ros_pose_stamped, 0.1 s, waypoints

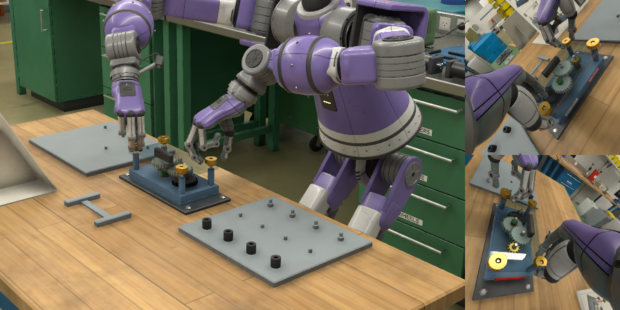R 551 -87 92, 0 0 -100, 47 88 0, 16, tips 14 31 124, 23 62 125, 5 62 126, -10 43 56. L 473 88 96, 0 0 -100, -91 42 0, 37, tips 15 -21 125, 24 -72 125, 6 -73 125, -10 -40 66. Base. Camera 1408 1310 662, -59 -73 -34, -78 63 1
right_pose: {position: {x: 0.5509, y: -0.0869, z: 0.0920}, orientation: {x: 0.244, y: 0.970, z: -0.001, w: 0.001}}
right_gripper: {position: 0.0160}
right_thumb: {thumb_x: 0.0144, thumb_y: 0.0307, thumb_z: 0.1241}
right_index: {index_x: 0.0235, index_y: 0.0617, index_z: 0.1252}
right_middle: {middle_x: 0.0046, middle_y: 0.0617, middle_z: 0.1255}
right_ring: {ring_x: -0.0102, ring_y: 0.0433, ring_z: 0.0558}
left_pose: {position: {x: 0.4729, y: 0.0880, z: 0.0961}, orientation: {x: -0.537, y: 0.843, z: -0.001, w: 0.002}}
left_gripper: {position: 0.0367}
left_thumb: {thumb_x: 0.0148, thumb_y: -0.0210, thumb_z: 0.1246}
left_index: {index_x: 0.0239, index_y: -0.0725, index_z: 0.1255}
left_middle: {middle_x: 0.0065, middle_y: -0.0728, middle_z: 0.1248}
left_ring: {ring_x: -0.0099, ring_y: -0.0400, ring_z: 0.0659}
base: {forward: 0.0000, left: 0.0000, turn_left: 0.000}

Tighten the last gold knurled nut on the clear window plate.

right_pose: {position: {x: 0.5516, y: -0.0876, z: 0.0920}, orientation: {x: 0.271, y: 0.962, z: -0.001, w: 0.001}}
right_gripper: {position: 0.0005}
right_thumb: {thumb_x: 0.0235, thumb_y: 0.0652, thumb_z: 0.1087}
right_index: {index_x: 0.0206, index_y: 0.0452, index_z: 0.1189}
right_middle: {middle_x: 0.0050, middle_y: 0.0453, middle_z: 0.1179}
right_ring: {ring_x: -0.0101, ring_y: 0.0424, ring_z: 0.0558}
left_pose: {position: {x: 0.4732, y: 0.0883, z: 0.0960}, orientation: {x: -0.537, y: 0.843, z: -0.001, w: 0.002}}
left_thumb: {thumb_x: 0.0150, thumb_y: -0.0211, thumb_z: 0.1246}
left_index: {index_x: 0.0237, index_y: -0.0732, index_z: 0.1253}
left_middle: {middle_x: 0.0065, middle_y: -0.0733, middle_z: 0.1249}
left_ring: {ring_x: -0.0099, ring_y: -0.0400, ring_z: 0.0653}
base: {forward: -0.0001, left: 0.0001, turn_left: 0.000}
